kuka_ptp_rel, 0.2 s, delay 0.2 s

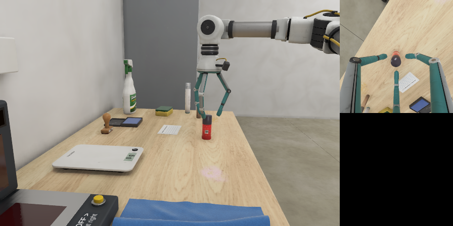R joints 66 123 -64 86 -74 92 155, 207 -714 96, 0 0 -100, 99 -15 0, 62, tips 0 -38 199, 32 18 199, -32 19 199. Torso joints 280. Base. Camera 526 181 314, -19 -95 -23, -98 20 1

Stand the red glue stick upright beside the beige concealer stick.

PTP_REL {A1 1.15, A2 -0.15, A3 -1.53, A4 0.43, A5 -0.60, A6 -0.70, A7 0.18}
GRIP(65.3)
